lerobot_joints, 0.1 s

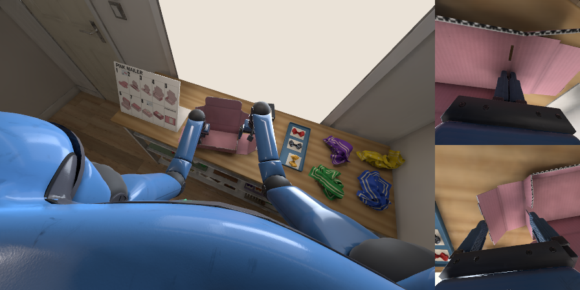R joints -19 25 78 2 -103 15, 557 -46 85, 0 4 -100, -6 100 4, 91. L joints 0 12 85 -1 -86 1, 553 219 17, 19 1 -98, -3 100 0, 7. Torso joints 757. Camera 90 15 824, 45 11 -88, 24 -97 0
{"right_j1.pos": -18.7, "right_j2.pos": 25.2, "right_j3.pos": 78.3, "right_j4.pos": 2.1, "right_j5.pos": -103.1, "right_j6.pos": 15.5, "right_grip.pos": 97, "left_j1.pos": 0.2, "left_j2.pos": 12.1, "left_j3.pos": 84.8, "left_j4.pos": -0.5, "left_j5.pos": -86.0, "left_j6.pos": 1.4, "left_grip.pos": 7, "t1.pos": 757.3}

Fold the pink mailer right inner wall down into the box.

{"right_j1.pos": -19.0, "right_j2.pos": 25.7, "right_j3.pos": 78.2, "right_j4.pos": 2.4, "right_j5.pos": -103.5, "right_j6.pos": 15.9, "right_grip.pos": 96, "left_j1.pos": 0.3, "left_j2.pos": 12.1, "left_j3.pos": 83.6, "left_j4.pos": -0.3, "left_j5.pos": -85.0, "left_j6.pos": 1.4, "left_grip.pos": 7, "t1.pos": 756.8}
